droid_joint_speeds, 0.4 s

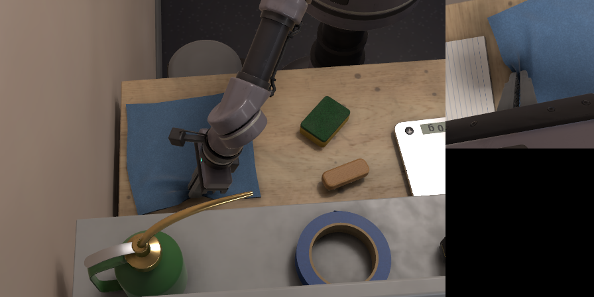R joints -15 82 37 -37 61 50, 712 114 918, 25 -21 -94, -65 -76 0, 5. Torso joints 268. Camera 1019 502 2010, -33 -33 -88, -66 75 -3

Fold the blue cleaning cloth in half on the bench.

[0.03, -0.37, 0.49, 0.03, -0.15, 0.06, 0.96, 0.000]
